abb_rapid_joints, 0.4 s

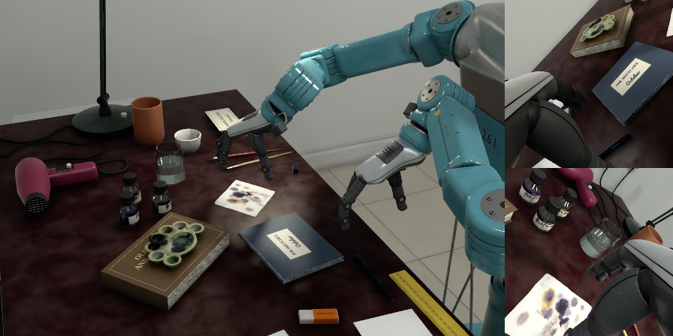R joints 67 48 -55 116 31 -112 95, 540 -304 73, 1 -1 -100, 65 -76 1, 94, tips 15 -8 124, 21 100 126, 4 102 125. L joints 89 6 -84 124 43 -115 104, 409 -28 105, 0 0 -100, -100 0 0, 96, tips 15 12 123, 21 -106 124, 4 -106 125. Torso joints 181. Camera 923 713 698, -32 -81 -50, -93 37 0
T_ROB_R: MoveAbsJ [66.7,48.1,-55.4,116.2,30.8,-112.0,94.8], vmax, fine, tool0;
T_ROB_R: g_MoveTo 93.6;
T_ROB_R: Set_thumb [14.6,-7.5,124.4];
T_ROB_R: Set_index [21.0,100.5,125.9];
T_ROB_R: Set_middle [3.9,101.6,125.0];
T_ROB_L: MoveAbsJ [88.5,6.2,-84.2,124.4,42.7,-115.3,104.1], vmax, fine, tool0;
T_ROB_L: g_MoveTo 96.0;
T_ROB_L: Set_thumb [15.2,12.0,123.1];
T_ROB_L: Set_index [21.2,-105.7,124.2];
T_ROB_L: Set_middle [4.1,-106.2,125.3];
Set_torso [181.0];

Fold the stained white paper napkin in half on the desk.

T_ROB_R: MoveAbsJ [62.1,47.9,-57.6,114.1,26.2,-106.5,96.2], vmax, fine, tool0;
T_ROB_R: g_MoveTo 81.8;
T_ROB_R: Set_thumb [14.8,-1.9,124.1];
T_ROB_R: Set_index [21.0,99.2,125.6];
T_ROB_R: Set_middle [3.9,95.3,125.0];
